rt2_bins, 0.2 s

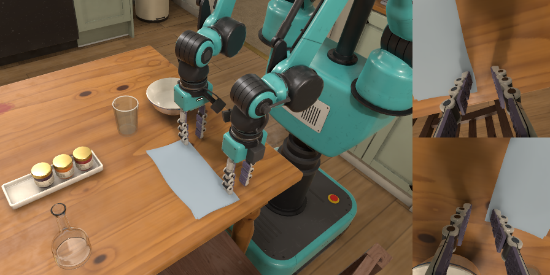R 465 -75 23, -5 0 -100, 100 -3 -5, 35. L 473 115 22, -4 0 -100, -100 3 4, 35. Camera 900 458 657, -49 -54 -68, -79 61 9

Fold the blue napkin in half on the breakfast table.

0 128 128 128 128 128 128 178 128 128 128 128 128 128 178
